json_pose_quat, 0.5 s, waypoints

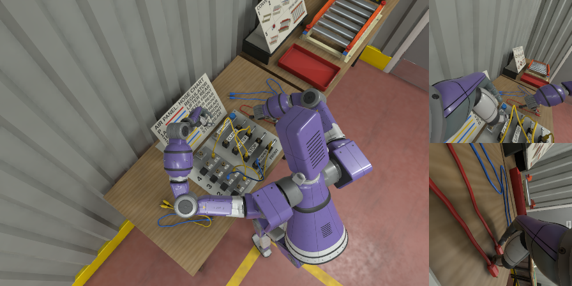R 493 -234 833, -51 -36 -78, 59 -80 -2, 14, tips 15 26 124, 15 66 125, 7 44 74, -10 40 66. L 503 204 1192, -23 -64 -73, -94 34 0, 14, tips 15 -27 124, 15 -67 125, 7 -44 74, -10 -40 66. Base. Camera -108 487 2370, 39 -18 -90, -47 -88 -2
{"right": {"position": [0.493, -0.234, 0.833], "rotation": [0.096, 0.895, 0.298, -0.317], "gripper": 0.014, "thumb": [0.015, 0.026, 0.124], "index": [0.015, 0.066, 0.125], "middle": [0.007, 0.044, 0.074], "ring": [-0.010, 0.040, 0.066]}, "left": {"position": [0.503, 0.204, 1.192], "rotation": [0.298, 0.536, -0.761, 0.210], "gripper": 0.014, "thumb": [0.015, -0.027, 0.124], "index": [0.015, -0.067, 0.125], "middle": [0.007, -0.044, 0.074], "ring": [-0.010, -0.040, 0.066]}, "base": [0.000, 0.000, 0.000]}

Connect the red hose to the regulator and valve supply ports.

{"right": {"rotation": [0.094, 0.895, 0.298, -0.318], "gripper": 0.000, "thumb": [0.015, 0.036, 0.124], "index": [0.016, 0.056, 0.126], "middle": [0.007, 0.043, 0.075], "ring": [-0.010, 0.040, 0.067]}, "left": {"position": [0.503, 0.203, 1.192], "middle": [0.006, -0.044, 0.074]}}
